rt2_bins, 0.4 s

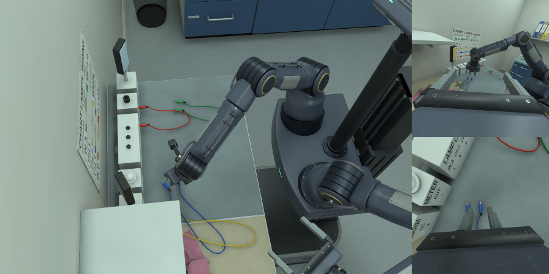R 546 45 74, 19 -32 -93, -86 -51 0, 32. L 285 370 334, 58 -81 -7, -80 -58 12, 110. Base. Camera 570 619 1348, -10 -48 -87, -99 13 4

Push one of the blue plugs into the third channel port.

0 125 136 123 127 128 124 180 128 128 128 128 128 128 0 128 128 128
